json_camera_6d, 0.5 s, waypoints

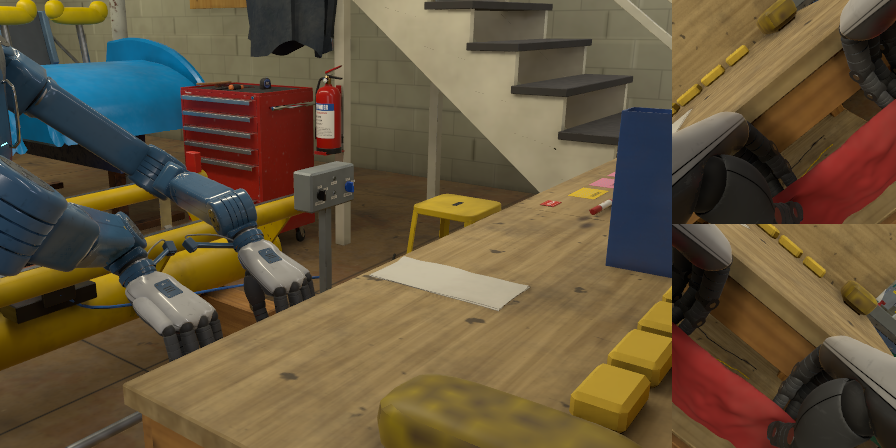R -241 265 1215, 12 97 20, 83 1 -56, 14, tips 21 53 176, 30 90 178, 6 88 179, -18 83 173, -39 85 155. L -113 227 1360, 10 98 18, -71 -5 70, 17, tips 22 -47 177, 31 -86 179, 5 -84 180, -18 -81 174, -39 -78 155. Camera 1345, -1 -96 -28
{"right": {"position": [-0.241, 0.265, 1.215], "rotation": [0.549, -0.233, 0.803, 0.827, 0.014, -0.562], "gripper": 0.014, "thumb": [0.021, 0.053, 0.176], "index": [0.030, 0.090, 0.178], "middle": [0.006, 0.088, 0.179], "ring": [-0.018, 0.083, 0.173], "little": [-0.039, 0.085, 0.155]}, "left": {"position": [-0.113, 0.227, 1.360], "rotation": [-0.696, 0.200, -0.690, -0.711, -0.054, 0.701], "gripper": 0.017, "thumb": [0.022, -0.047, 0.177], "index": [0.031, -0.086, 0.179], "middle": [0.005, -0.084, 0.180], "ring": [-0.018, -0.081, 0.174], "little": [-0.039, -0.078, 0.155]}}

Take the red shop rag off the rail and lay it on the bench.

{"right": {"position": [-0.242, 0.260, 1.215], "rotation": [0.542, -0.240, 0.805, 0.832, 0.014, -0.555], "gripper": 0.000, "thumb": [0.022, 0.061, 0.174], "index": [0.029, 0.085, 0.177], "middle": [0.005, 0.083, 0.177], "ring": [-0.017, 0.081, 0.172], "little": [-0.039, 0.086, 0.155]}, "left": {"position": [-0.114, 0.219, 1.358], "rotation": [-0.698, 0.196, -0.688, -0.708, -0.049, 0.704], "gripper": 0.000, "thumb": [0.022, -0.056, 0.175], "index": [0.030, -0.078, 0.177], "middle": [0.006, -0.077, 0.177], "ring": [-0.018, -0.078, 0.173], "little": [-0.039, -0.077, 0.155]}}
